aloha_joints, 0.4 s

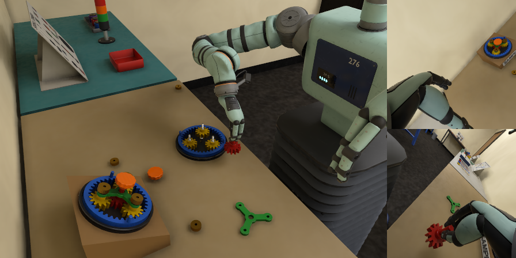R joints 57 52 -46 127 99 -81 24, 374 -59 104, 1 0 -100, 22 97 0, 3, tips 13 30 104, 18 49 105, 3 43 105. L joints 86 94 -41 109 127 -108 75, 452 334 373, 0 0 -100, -100 0 0, 81, tips 13 10 103, 18 -89 104, 3 -90 105. Torso joints 266. Base. Camera 765 490 620, -35 -72 -60, -90 44 0
[1.508, 1.639, -0.714, 1.904, 2.220, -1.891, 1.303, 1.00, 0.013, 0.010, 0.103, 0.018, -0.089, 0.104, 0.003, -0.090, 0.105, 0.987, 0.911, -0.809, 2.213, 1.731, -1.408, 0.416, 0.04, 0.013, 0.030, 0.104, 0.018, 0.049, 0.105, 0.003, 0.043, 0.105, 0.266, 0.000, 0.000, 0.000]

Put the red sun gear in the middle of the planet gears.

[1.508, 1.639, -0.714, 1.903, 2.220, -1.892, 1.303, 1.00, 0.013, 0.010, 0.103, 0.018, -0.089, 0.104, 0.003, -0.090, 0.105, 0.857, 1.124, -0.625, 2.084, 2.073, -1.433, -0.035, 0.00, 0.013, 0.043, 0.100, 0.018, 0.040, 0.102, 0.003, 0.039, 0.104, 0.266, 0.000, 0.000, 0.000]
